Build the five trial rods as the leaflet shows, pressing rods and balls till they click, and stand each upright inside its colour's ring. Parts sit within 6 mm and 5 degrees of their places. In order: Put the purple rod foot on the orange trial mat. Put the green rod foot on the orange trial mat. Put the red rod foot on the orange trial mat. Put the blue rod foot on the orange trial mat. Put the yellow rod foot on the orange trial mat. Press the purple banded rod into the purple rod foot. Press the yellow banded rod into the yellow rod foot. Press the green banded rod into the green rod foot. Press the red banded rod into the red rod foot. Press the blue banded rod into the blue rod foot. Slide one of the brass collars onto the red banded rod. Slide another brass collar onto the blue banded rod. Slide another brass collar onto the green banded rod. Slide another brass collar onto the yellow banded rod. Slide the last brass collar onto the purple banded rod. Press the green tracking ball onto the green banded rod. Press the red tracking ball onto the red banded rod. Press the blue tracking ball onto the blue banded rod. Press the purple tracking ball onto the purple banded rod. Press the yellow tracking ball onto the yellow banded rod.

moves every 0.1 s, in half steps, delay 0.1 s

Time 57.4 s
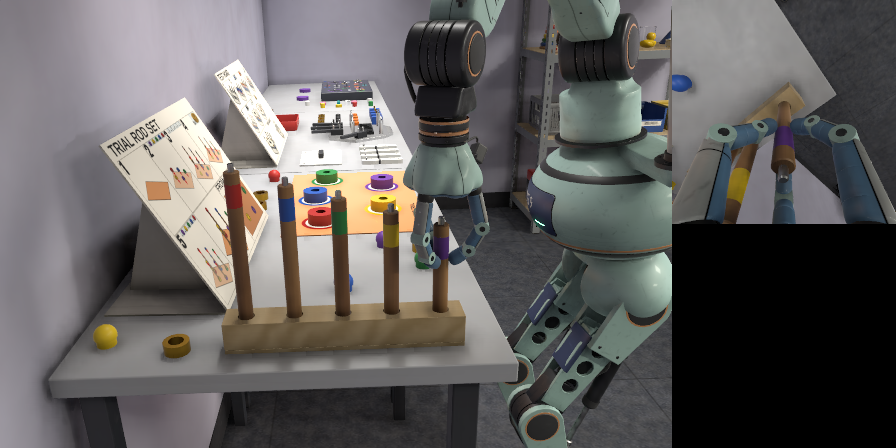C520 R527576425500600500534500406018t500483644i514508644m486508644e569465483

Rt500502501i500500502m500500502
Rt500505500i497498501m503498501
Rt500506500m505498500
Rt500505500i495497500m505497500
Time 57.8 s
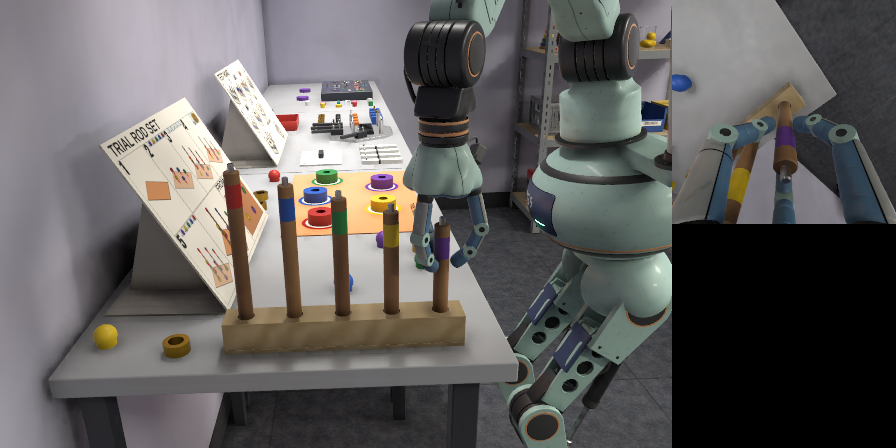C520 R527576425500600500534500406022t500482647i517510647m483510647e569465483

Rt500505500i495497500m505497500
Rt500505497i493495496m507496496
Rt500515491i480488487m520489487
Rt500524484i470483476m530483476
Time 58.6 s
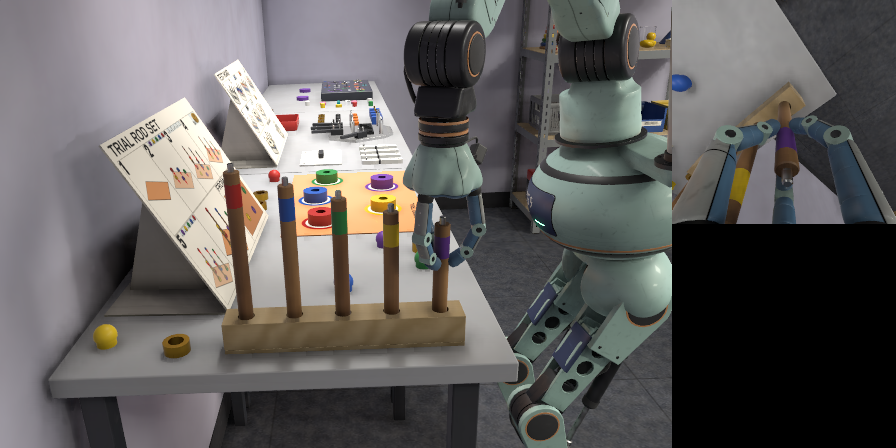C520 R527576425500600500534500406013t500487645i513507646m487507646e569465483

R500478500
R500456500
R500442500
R501444504
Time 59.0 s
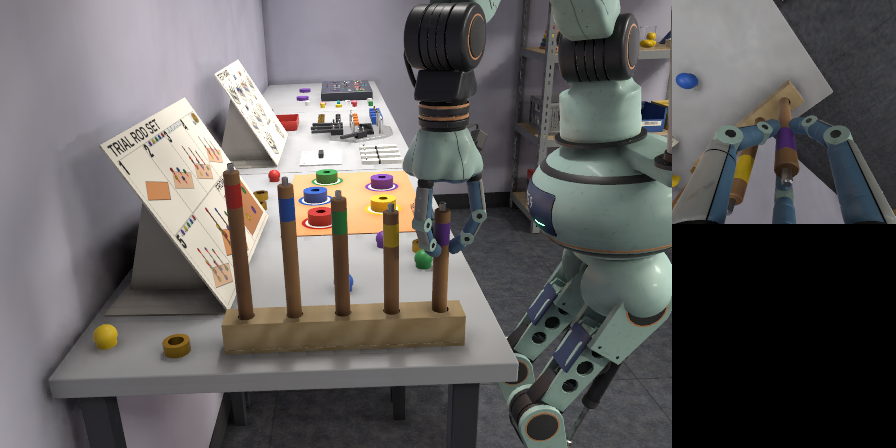C520 R527570425499600500534500406013t500487645i513507646m487507646e570463485

R501460520
R505476540
R504482570
R504480593
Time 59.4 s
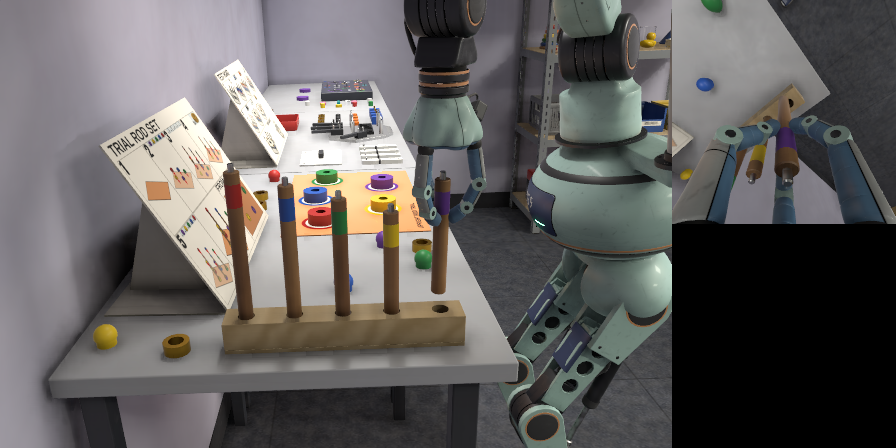C520 R527562431499600500534500406013t500487645i513507646m487507646e573457490

R506480605
R505480608
R504480606
R502480605
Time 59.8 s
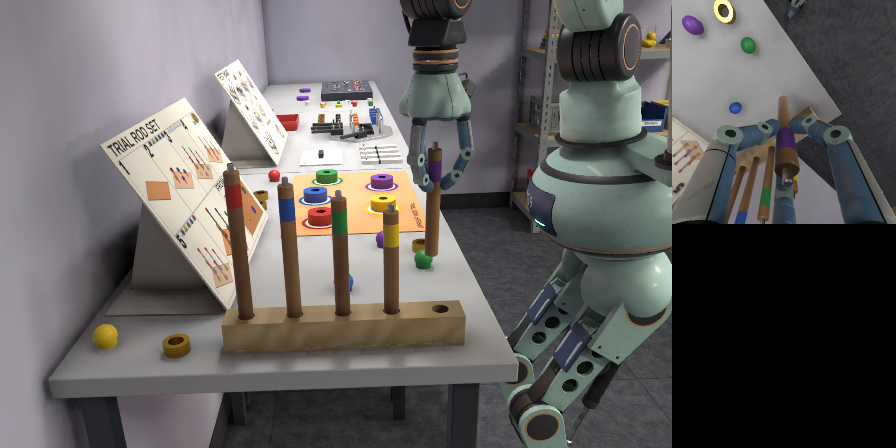C520 R528558451499600499533500406013t500487645i513507646m487507646e577447504

R501480607503502499500
R501480607
R499480606502504501500
R498480606
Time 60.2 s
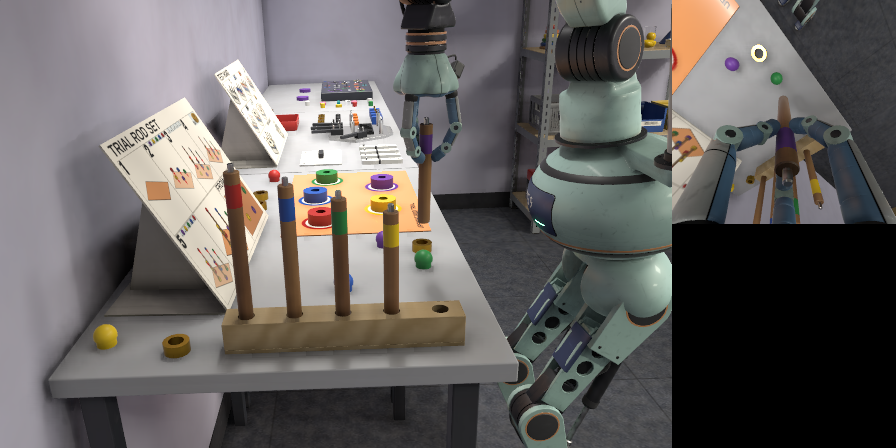C520 R529553477499600499532500405013t500487645i514507646m487507646e583439518

R498480606503504499500
R495480607503504499500t500524485i467483474
R496480605502504501500
R494480604502504501500
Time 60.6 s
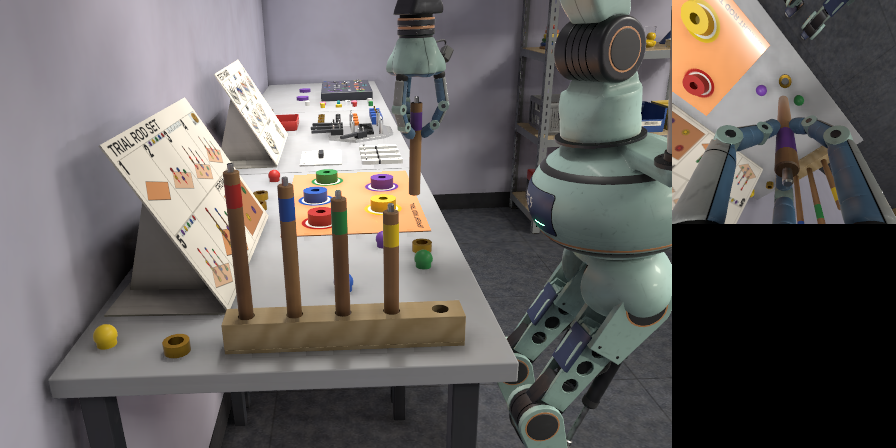C520 R528549500499600499530500404013t500487645i513508646m487507646e591435528

R491482607503504499500
R491486607503504499500
R491486607502506501500
R491488607
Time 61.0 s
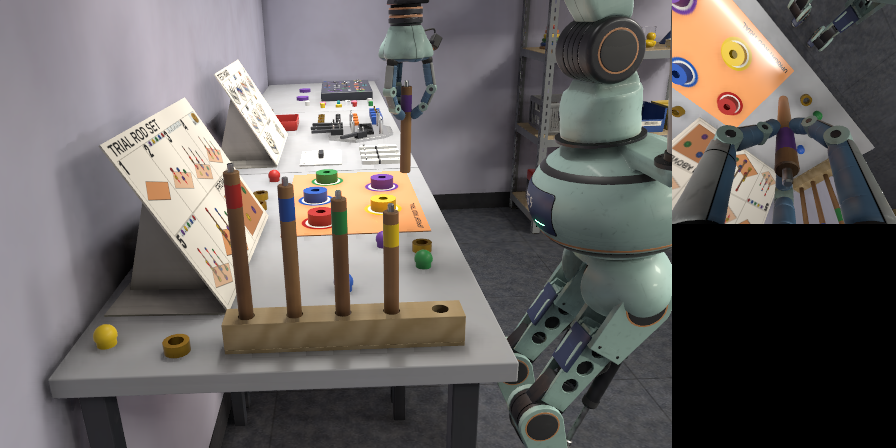C520 R527546520500600499527499404013t500487645i513508646m487507646e597433534

R489492607502504501500
R488494608503504499500
R487498610503504499500
R490502609502504501500
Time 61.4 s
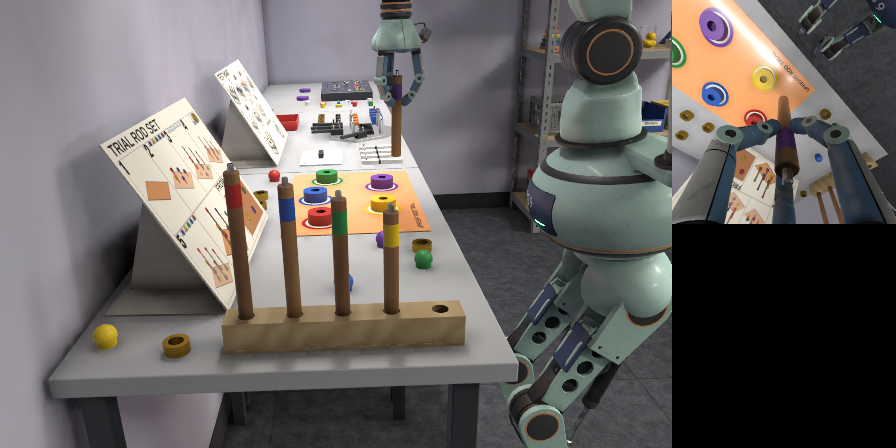C520 R525544547500600499524499403013t500487645i513508646m487507646e597433537

R491506607502504501500
R491510612502504501500
R490518609503504499500
R491524605503504499500
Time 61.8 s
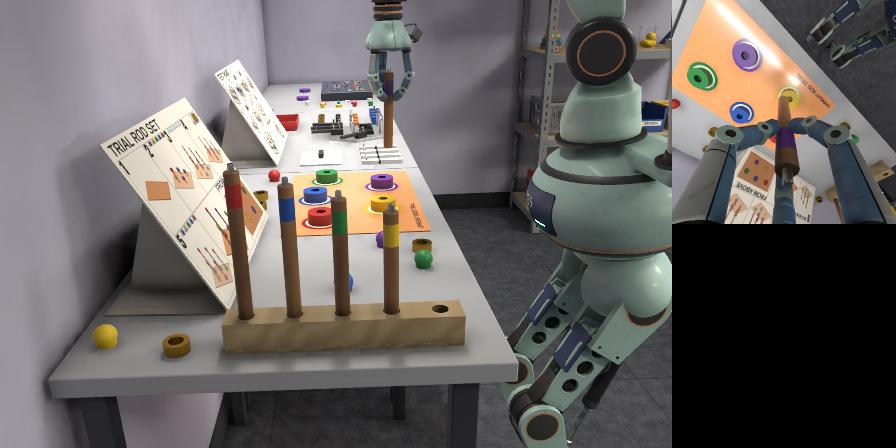C520 R523545570499600499520499402013t500487645i513508646m487507646e592434542

R494532604502504501500
R495542600502504501500
R495556583
R495566566502502501500
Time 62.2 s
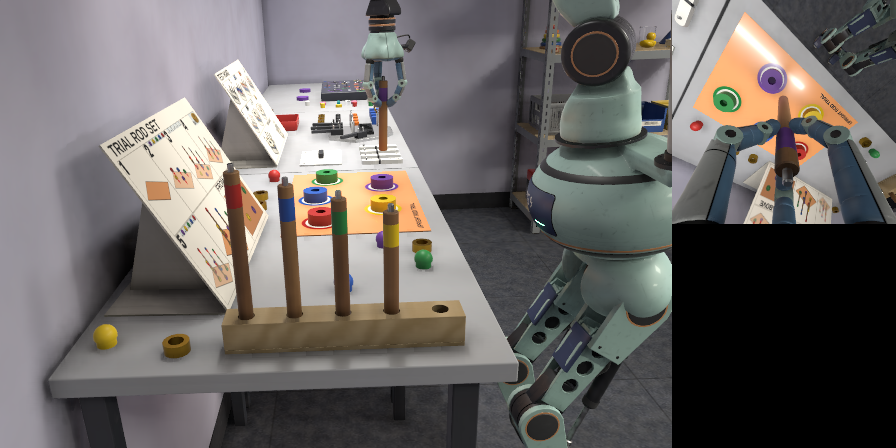C520 R522553592500600499518499402013t500487645i513508646m487507646e582439552

R498564540
R498552516
R499528502
hold
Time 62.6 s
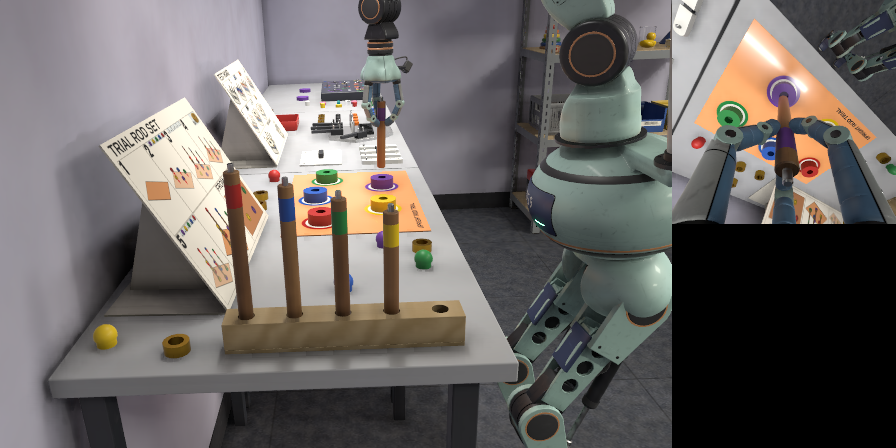C520 R522565599500600499517499401013t500487645i513508646m487507646e575445560

R500502500
hold
hold
hold
Ri467484473
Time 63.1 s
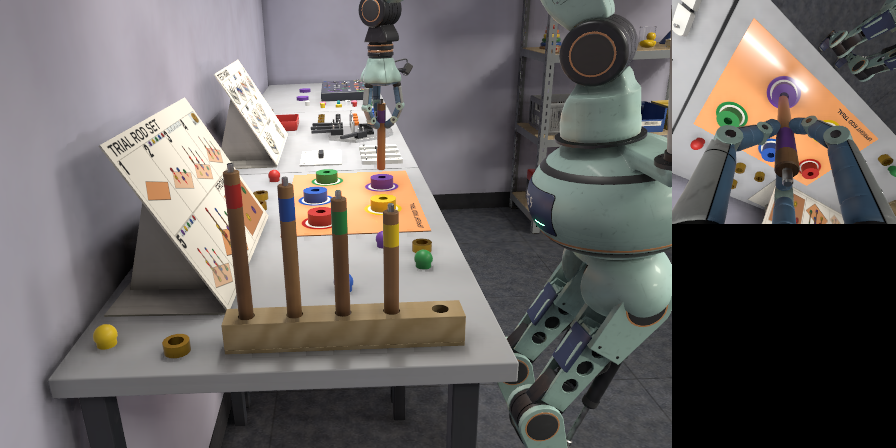C520 R522566599499600500517500401013t500487645i513508646m487507646e574445560

hold
hold
R501514498
R503526499
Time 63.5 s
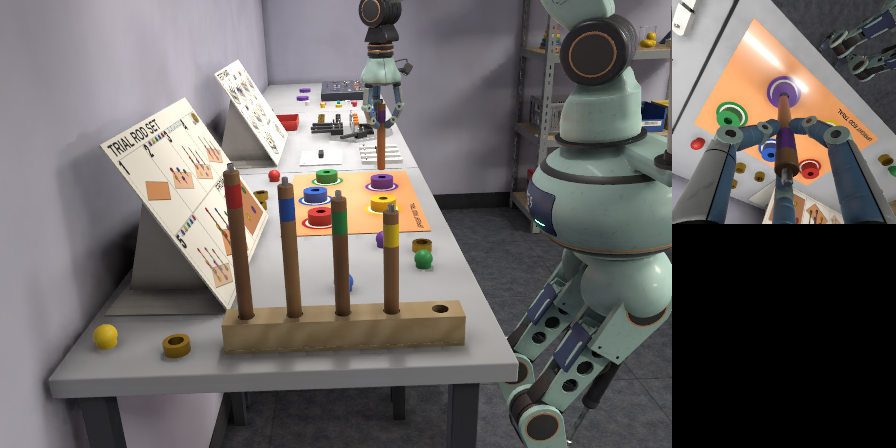C520 R522566599499600500517500401013t500487645i513508646m487507646e574445560

R503526499
R500522500
R501518498
R500516500
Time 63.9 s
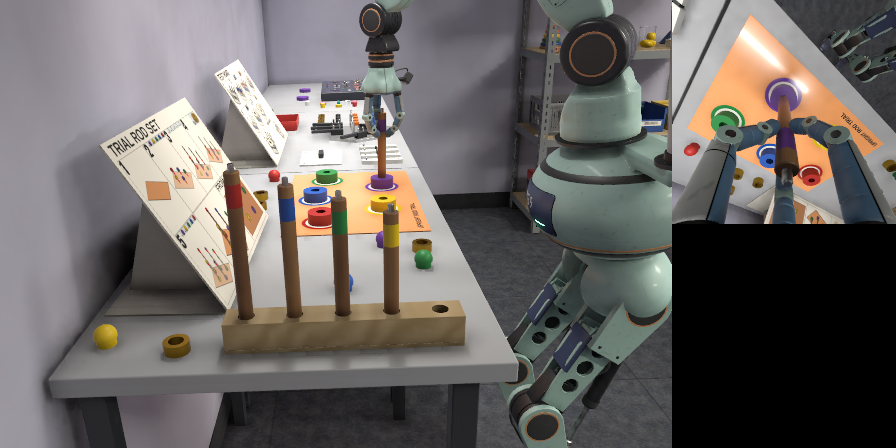C520 R522572599500600500517500401013t500487645i513508646m487507646e572447561

hold
hold
hold
hold
R500508500
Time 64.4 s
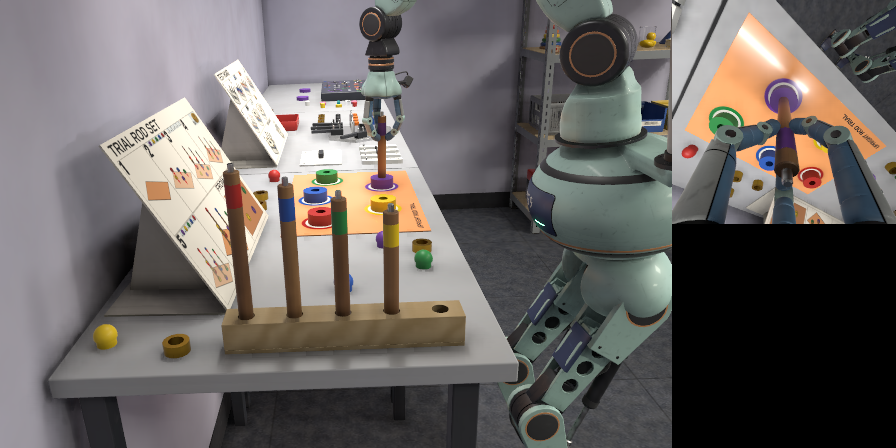C520 R522573599499600500517500401013t500487645i513508646m487507646e571448562

R500518500
R500520500
R500518500
hold
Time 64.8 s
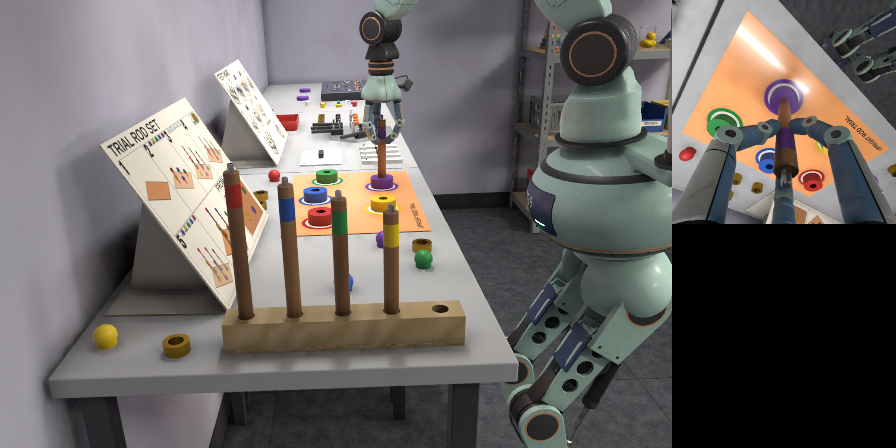C520 R522576599499600500517500401013t500487645i513508646m487507646e569449563

Ri469482475
R501508498501500498500
R501500498
R501494498
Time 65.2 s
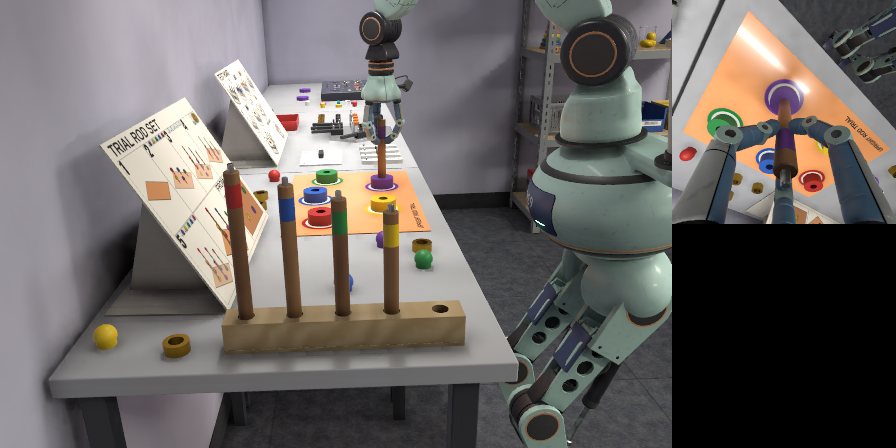C520 R522576599499600500517500401013t500487645i513507646m487507646e569449563

R503488499
R500484500
R500484500
R500490500
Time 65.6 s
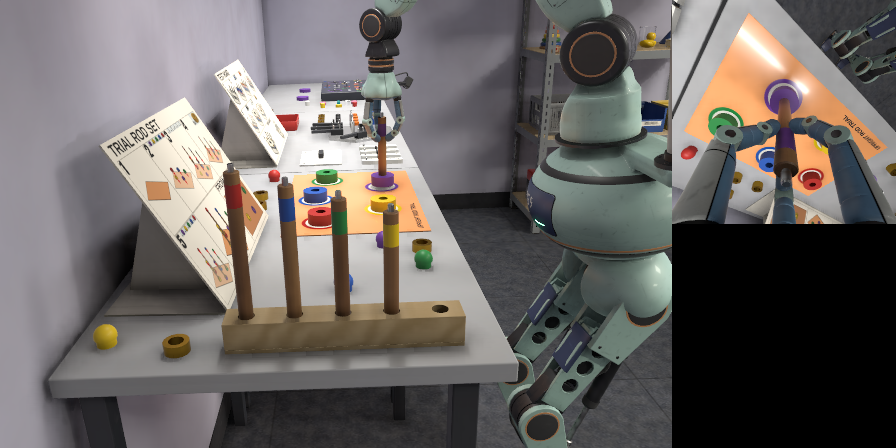C520 R522574599500600500517500401013t500487645i513507646m487507646e570448562

R500494500
hold
hold
hold
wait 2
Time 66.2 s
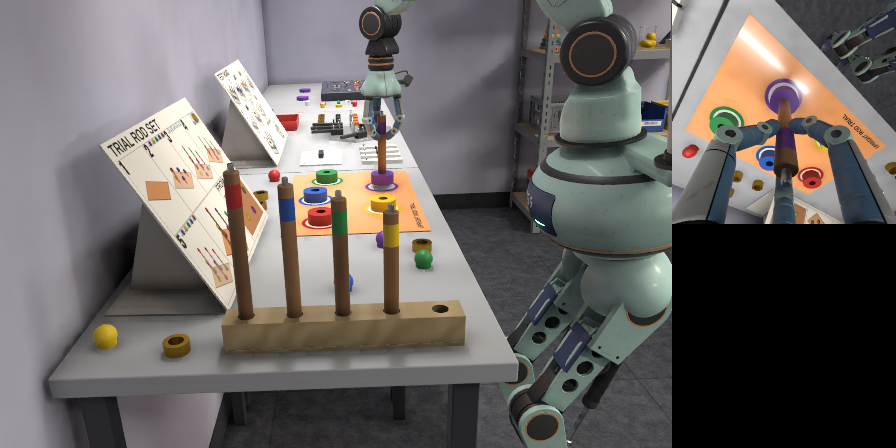C520 R522573599500600500517500401013t500487645i513507646m487507646e571448562

R500504500
R498510499
R498512499
R498510499t500519489i475486483m524486483
R500506500t500507497i491495496m509495496
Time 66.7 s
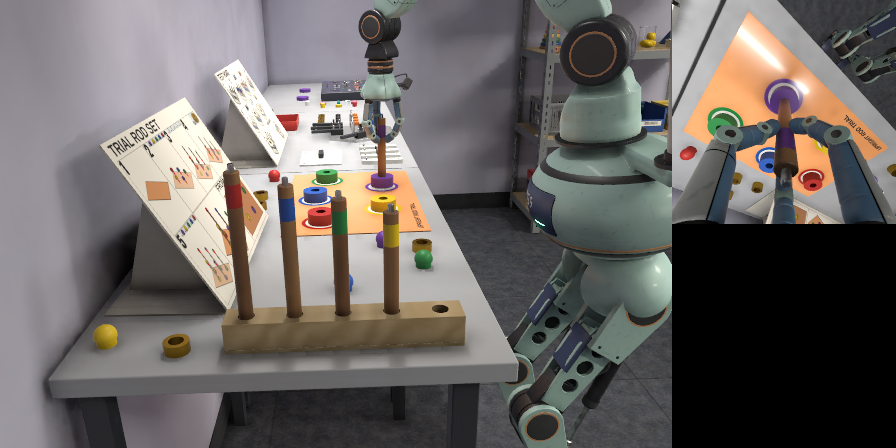C520 R522575599500600500517500401013t500487645i513507646m487507646e570449563

R500502500t500499500i501500500m499500500
Rt500497500i502502500m498501500
Rt500496500i504502500m496502500
Rt500493500i505503500m494504500
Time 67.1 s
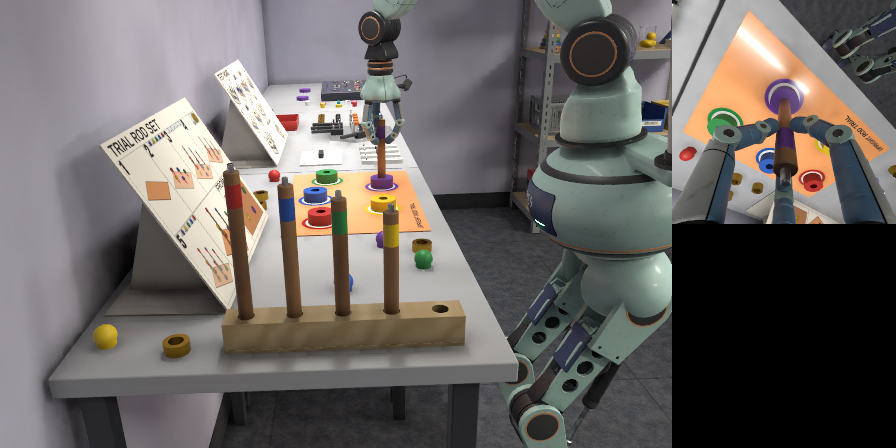C520 R522575599500600500517500401018t500484646i516508646m485508646e569449563

Rt500493500i504503500
Rt500496500m497502500
Ri501501500
hold
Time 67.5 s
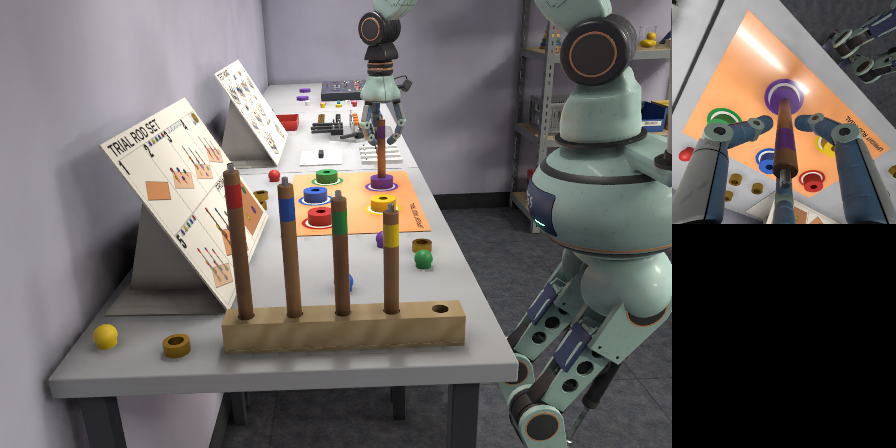C520 R522576599500600500517500401030t500477646i520511646m480511646e569449563

hold
R500478500t500497500i502501500m498501500
R500456500
R500440500
R500436500t500497500i503502500m497502500
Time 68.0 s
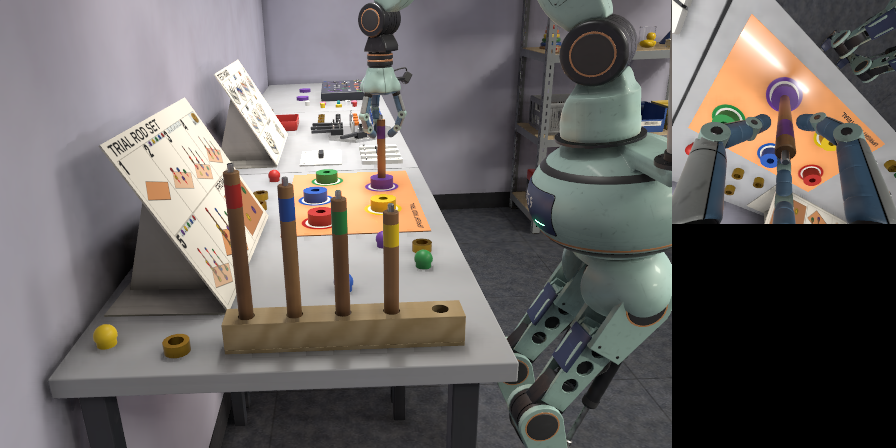C520 R522569599500600500517500401035t500474646i522513646m478513646e571447561

R501440498
R499454496
R498464489
R497472478
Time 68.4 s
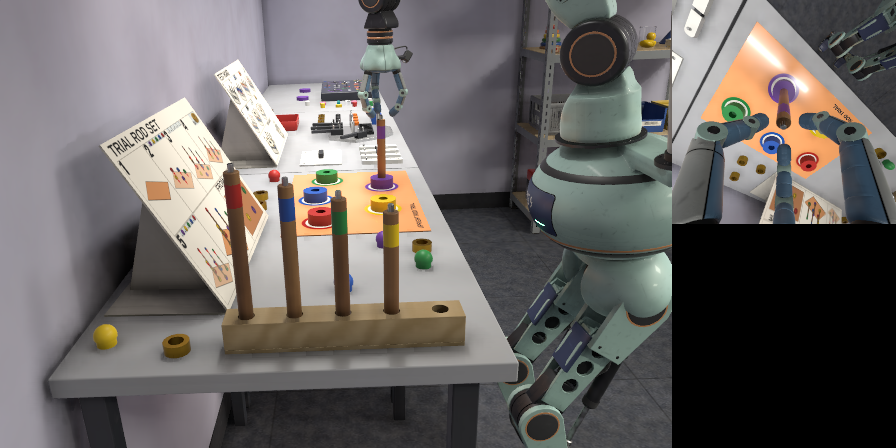C520 R522558598500600500517501401041t500472646i524514646m476514646e577443557

R499470463
R495466449
R494458430500498500500
R493454414
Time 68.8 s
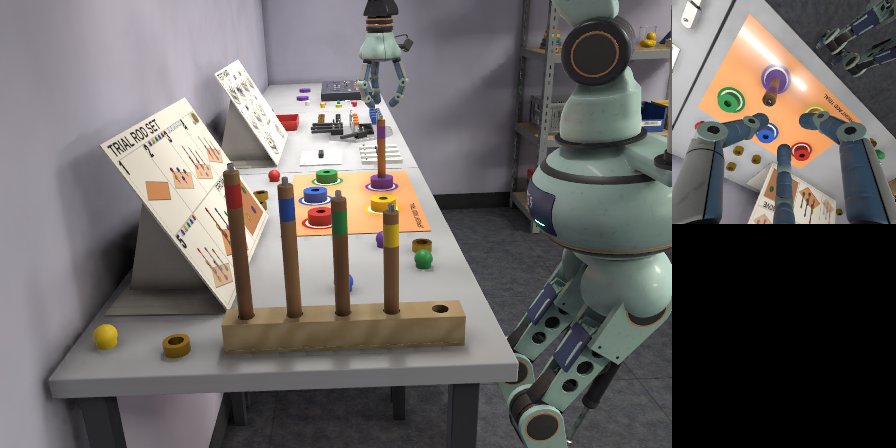C520 R521551589500600501517501401041t500472646i524514646m476514646e582439552

R492454405498496499500
R491456403
R491460403498498499500
R492464399498496499500
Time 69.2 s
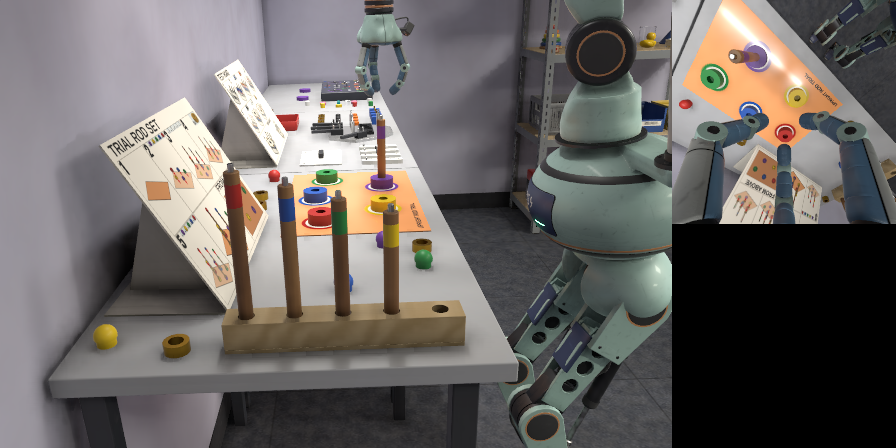C520 R519541569499600501519501402041t500472646i524514646m476514646e589435543

R493468397498496499500
R493472397498496499500
R491476397
R491482397498496499500
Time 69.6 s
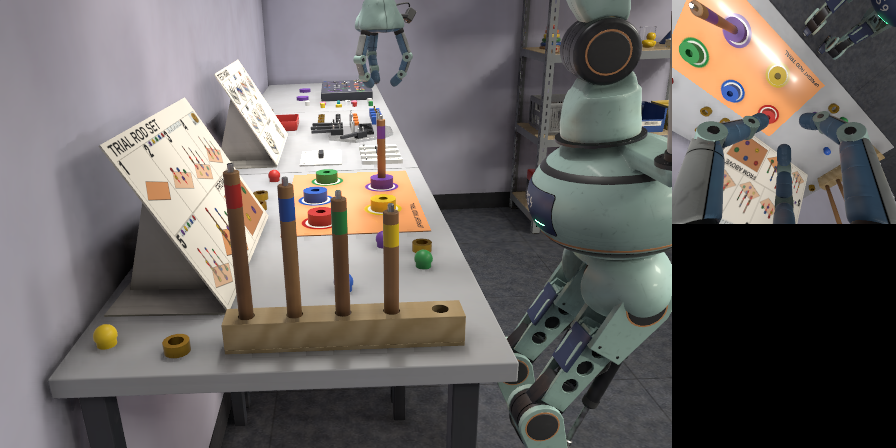C520 R518534546500600501522501402041t500472646i524514646m476514646e595433538

R492488393
R492494395497496501500
R492500395497496501500
R494504395498496499500
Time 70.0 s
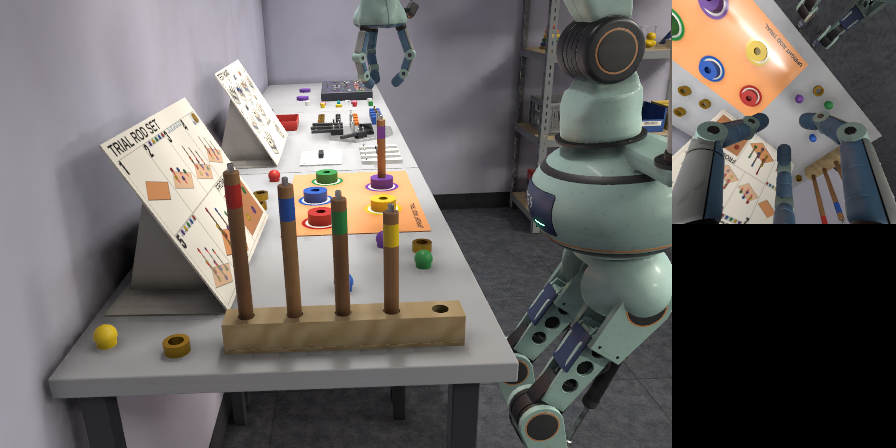C520 R516532526499600501524501403041t500472646i524514646m476514646e595433535

R492508393498496499500
R492512393498496499500
R494518394498496499500
R494520395497496501500
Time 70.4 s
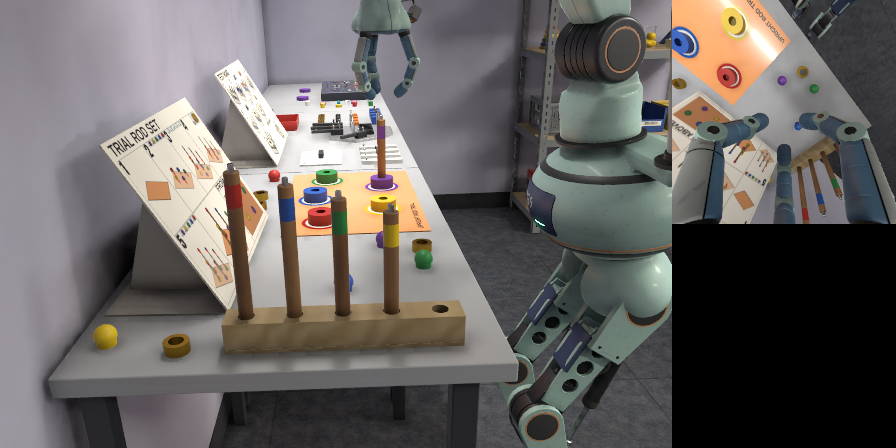C520 R515533500500600501527502404041t500472646i524514646m476514646e590435530

R494522395497496501500
R494522394498496499500
R494522394498496499500
R494522395
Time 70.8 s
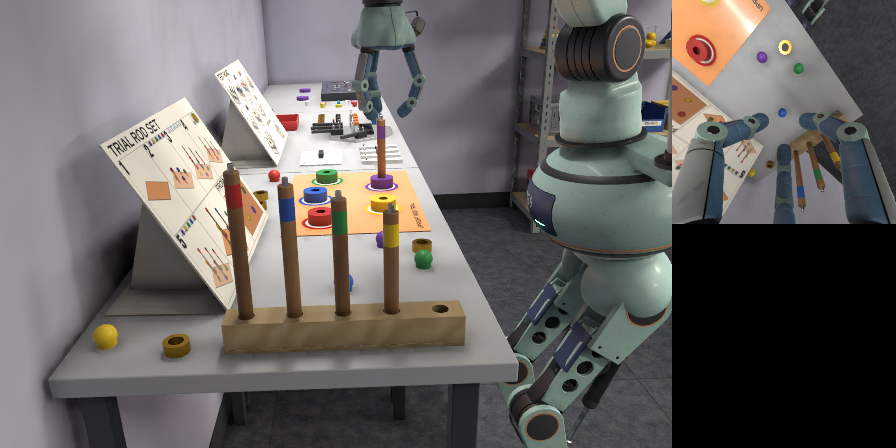C520 R513538477500600501530501405041t500472646i524514646m476514646e582439521

R493522397497496501500
R494522395
R494522394498496499500
R494520394
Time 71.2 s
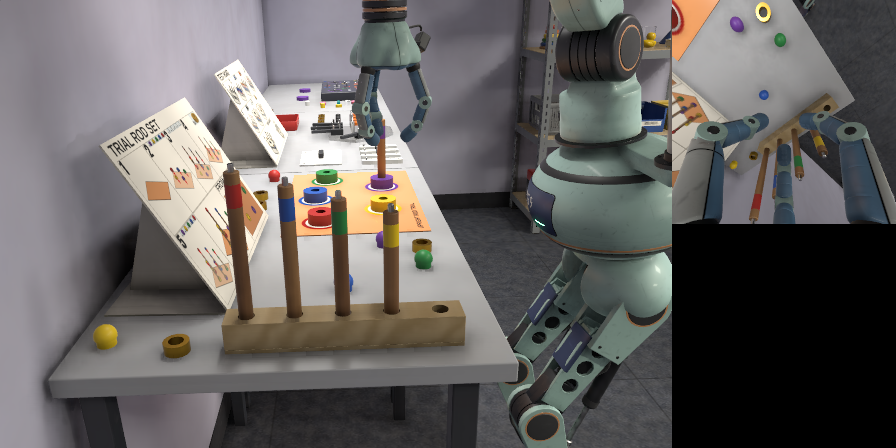C520 R512542455499600501532501405041t500472646i524514646m476514646e575446509

R495518396
R495518398497498501500
R495516409
R496514428
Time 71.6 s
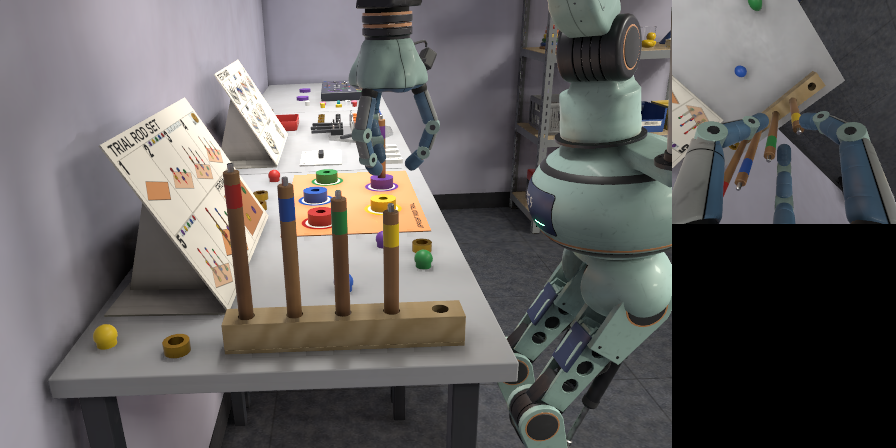C520 R511546432500600501534501406041t500472646i524514646m476514646e569457494

R498520459
R498524487
R498518499
hold
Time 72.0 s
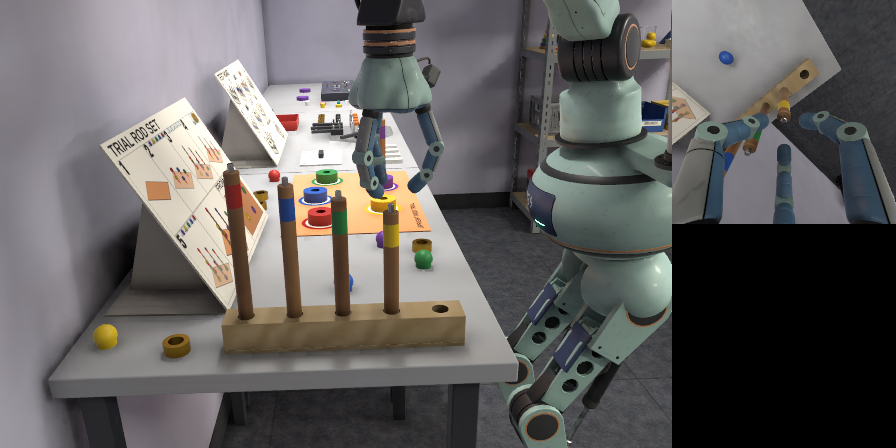C520 R511550425499600500534500406041t500472646i524514646m476514646e566464487

R500500500
hold
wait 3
R500518500
R499536502
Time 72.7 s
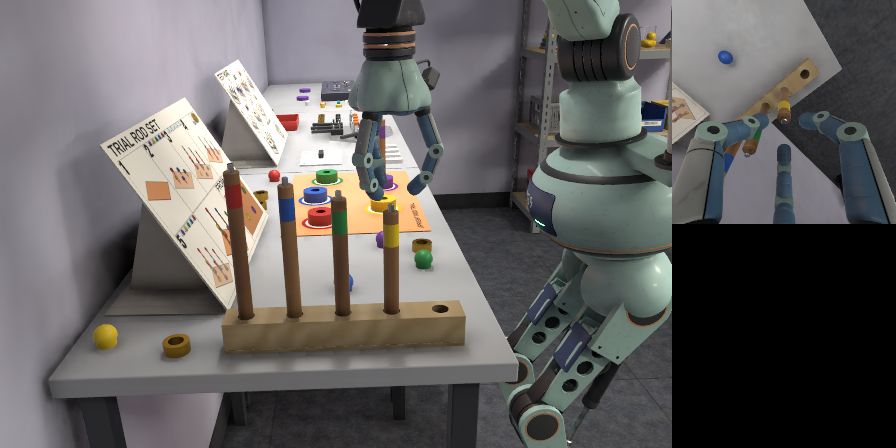C520 R511551425499600500534500406041t500472646i524514646m476514646e566464487

R499552502
R500560500t500504500i496498500m503498500
R500560500
R500552500i496498500m504498500
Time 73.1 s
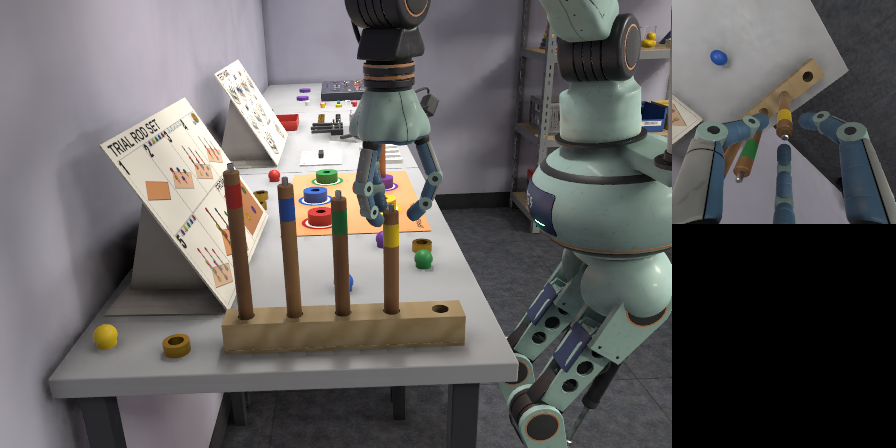C520 R510561425499600500534500406039t500473646i524514646m476514646e565467486

R500538500t500503500i497498500m503498500
R500528500t500505498i492495497m508495497
Rt500502500i499499500m501499500
R500504500t500506498i491495496m509495496
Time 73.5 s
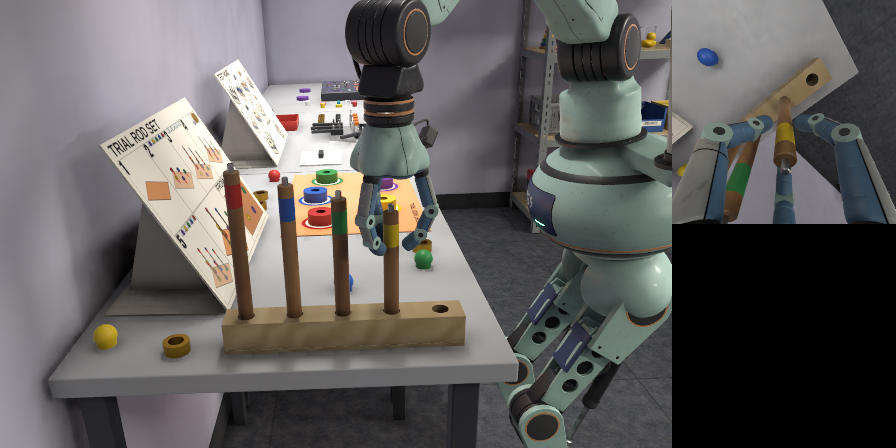C520 R510570425499600500534500406028t500478645i518511646m481511646e563470484

R500500500t500499502i503501502m498501502
Rt500503499i494496498m506497498
Rt500513494i483490491m516491491
Rt500523487i471484479m528484480
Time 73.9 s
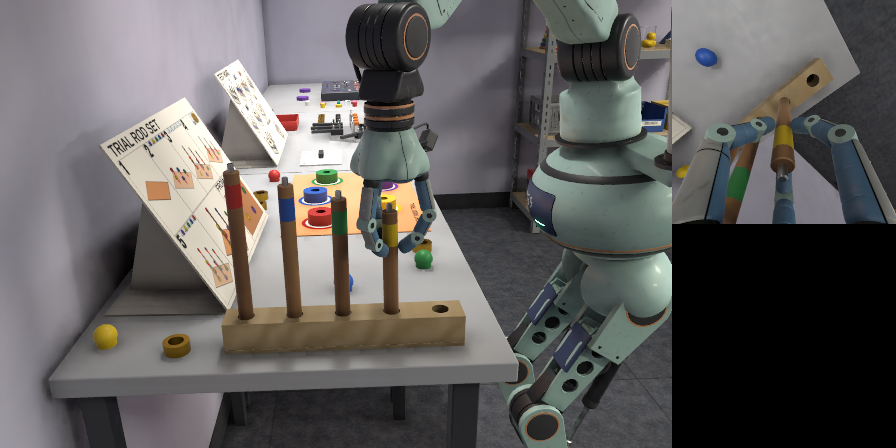C520 R510570425499600500534500406021t500480646i515509645m485509645e563471484

Rt500523487i473485479m527484480
Rm526485480
hold
hold
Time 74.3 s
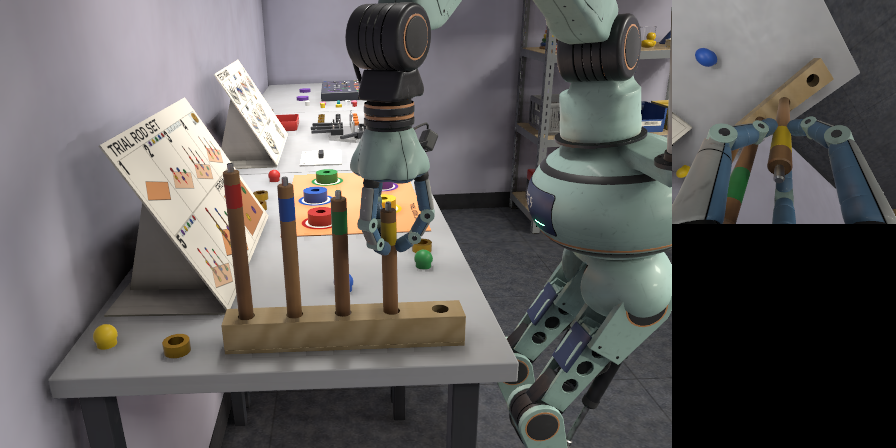C520 R510570425499600500534500406013t500483644i511506644m488507644e563471484

R500478500
R500454500
R500440500
R501442503
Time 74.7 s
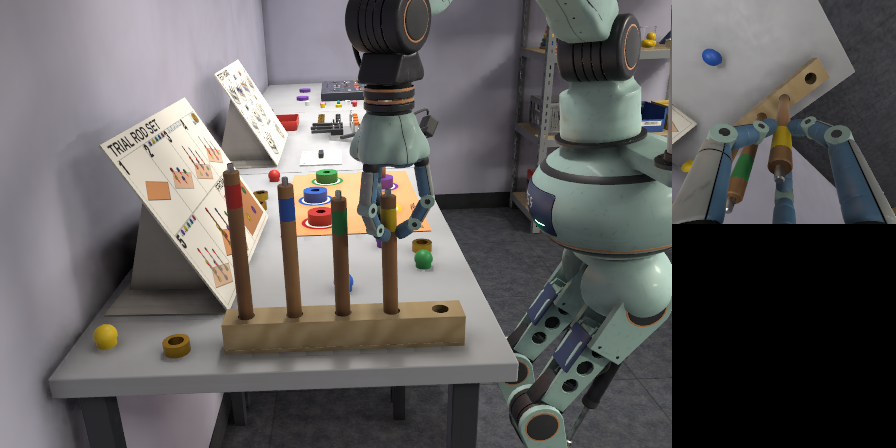C520 R510564425499600500534500406013t500483644i511506644m488507644e564469485

R504456523
R509470546
R511474574
R514472595
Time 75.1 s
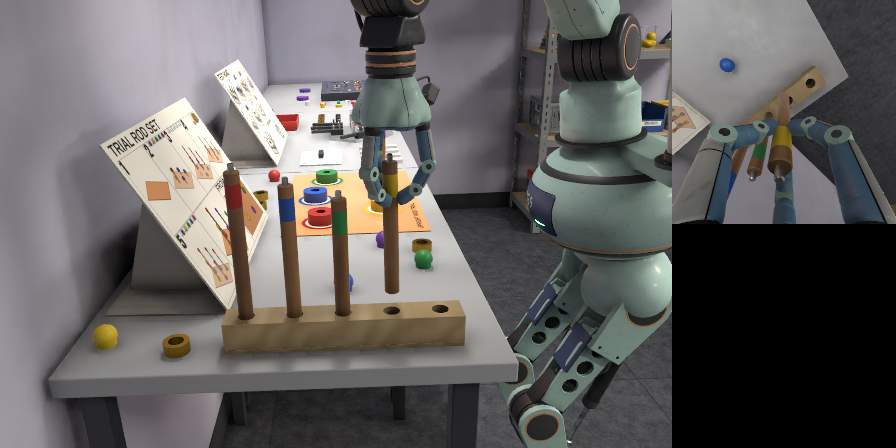C520 R511556430499600500534500406013t500483644i511506644m488507644e566462490

R515472605
R516474608
R514476607
R512476607
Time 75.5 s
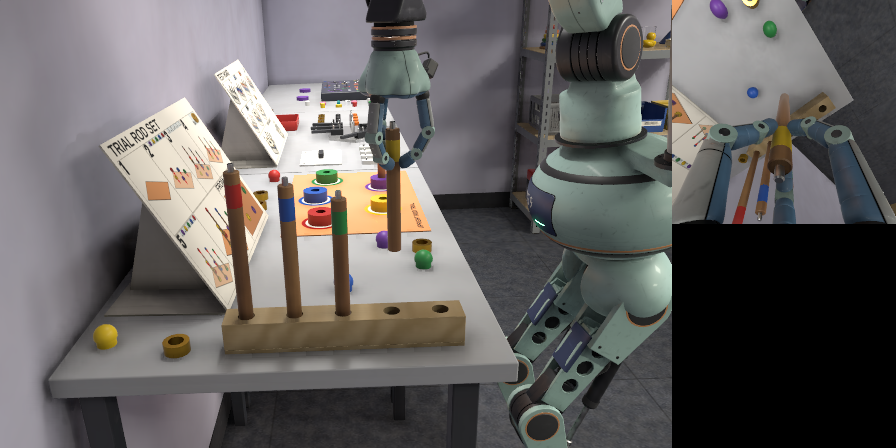C520 R515550454499600499534500406013t500483644i511506644m488507643e573449505

R509480608
R509484608m525484481
R507488609
R504490610
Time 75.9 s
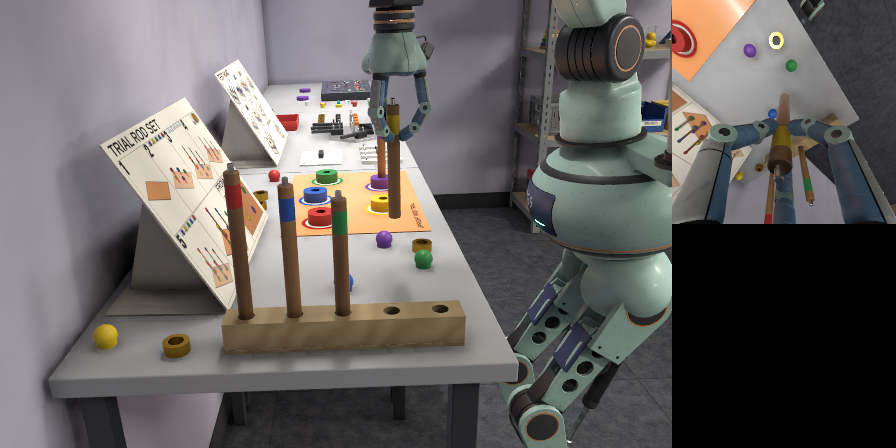C520 R517546478499600499534499406013t500483644i511506644m488507644e580441518

R502496611
R502502611
R501508609
R501512609
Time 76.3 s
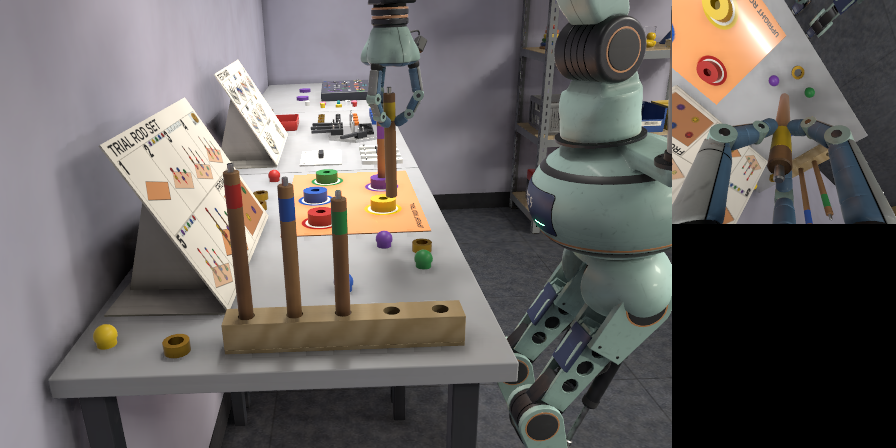C520 R518545502499600499534499406013t500483644i511506644m488507644e586436528

R500516611
R499518608
R500522611
R501524609
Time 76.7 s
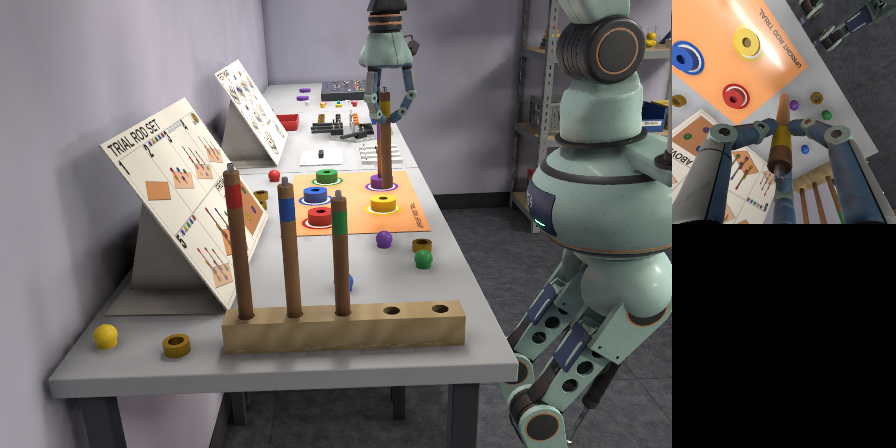C520 R518548523500600499534499406013t500483644i511506644m488507644e588435534

R501526607
R501528607
R502526594
R501526579
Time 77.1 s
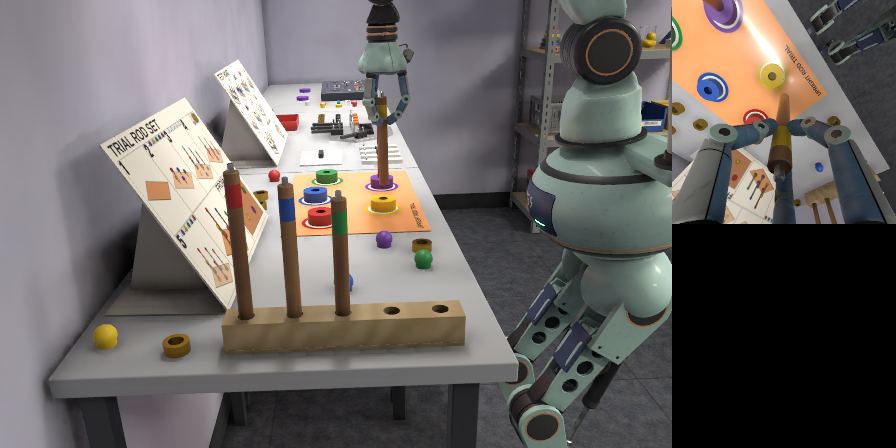C520 R519555549500600499534499406013t500483644i511506644m488507644e586436539

R500528547
R499530521
R498518506
hold
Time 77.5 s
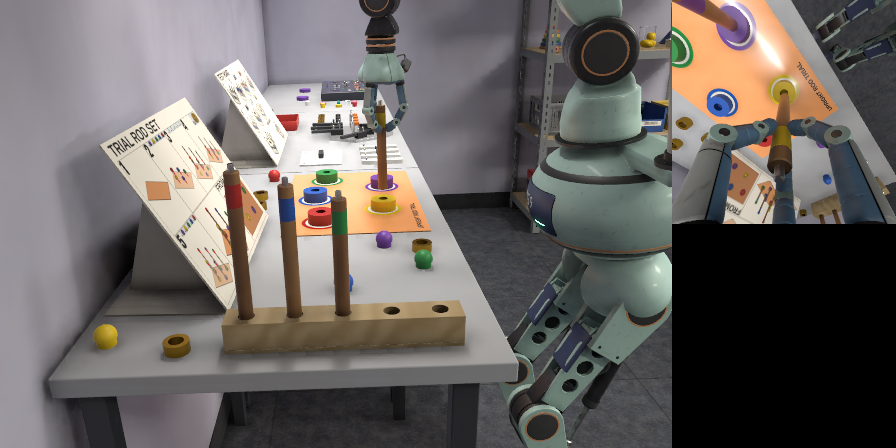C520 R519561558500600500534500406013t500483644i511506644m488507644e581438542

hold
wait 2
Ri474485480m525483480
hold
hold
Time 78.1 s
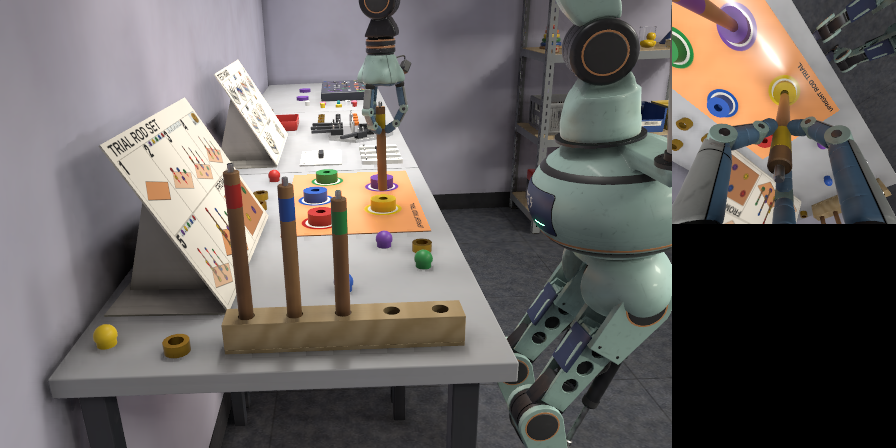C520 R519561558500600500534500406013t500483644i511506644m488507644e581439542

R502514501
R501526503
R501526503
R502520501
